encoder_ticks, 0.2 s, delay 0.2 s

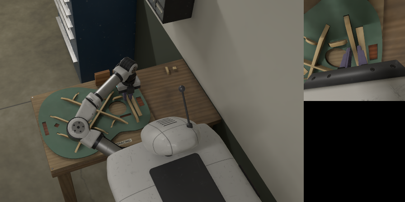R joints -50 106 72 107 69 102 -62, 678 -55 26, 0 0 -100, 0 -100 0, 18. Torso joints 455. Base. Camera -342 364 1404, 54 -30 -78, -40 -91 7
1482,3255,2867,3270,2830,3204,1339,18,455,0,0,2048

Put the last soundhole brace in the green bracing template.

1537,3284,2863,3223,2827,3209,1339,18,455,0,0,2048
